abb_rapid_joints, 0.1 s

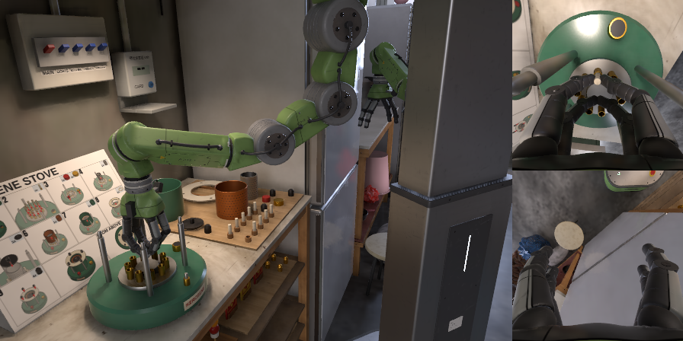R joints 14 -19 82 55 106 164 2, 466 -295 226, 0 0 -100, 0 100 0, 126, tips 18 -74 147, 18 74 147, -18 74 147, -18 -74 147. L joints 83 3 47 52 134 128 101, 137 662 100, 0 0 -100, -63 -77 0, 3, tips 18 9 146, 18 -10 146, -18 -5 145, -18 5 145. Torso joints 763. Base. Camera -660 726 542, 87 -37 -33, -41 -91 -4
T_ROB_R: MoveAbsJ [14.3,-19.3,82.3,54.9,106.0,163.6,1.7], vmax, fine, tool0;
T_ROB_R: g_MoveTo 126.1;
T_ROB_R: Set_thumb [18.4,-73.8,146.7];
T_ROB_R: Set_index [18.4,73.6,146.7];
T_ROB_R: Set_middle [-18.4,73.6,146.7];
T_ROB_R: Set_ring [-18.4,-73.7,146.7];
T_ROB_L: MoveAbsJ [83.2,3.2,47.0,52.1,134.2,128.4,101.5], vmax, fine, tool0;
T_ROB_L: g_MoveTo 3.0;
T_ROB_L: Set_thumb [18.4,8.9,146.1];
T_ROB_L: Set_index [18.4,-10.1,146.3];
T_ROB_L: Set_middle [-18.4,-4.8,145.0];
T_ROB_L: Set_ring [-18.4,4.8,145.0];
Set_torso [763.4];
Set_base [0.0,0.0,0.0];

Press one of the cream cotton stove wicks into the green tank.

T_ROB_L: MoveAbsJ [83.2,3.1,47.0,52.2,134.2,128.3,101.5], vmax, fine, tool0;
T_ROB_L: g_MoveTo 0.0;
T_ROB_L: Set_thumb [18.4,-15.4,132.3];
T_ROB_L: Set_index [18.4,24.9,124.4];
T_ROB_L: Set_middle [-18.4,25.4,124.7];
T_ROB_L: Set_ring [-18.4,-25.4,124.7];
Set_base [0.0,0.2,0.0];
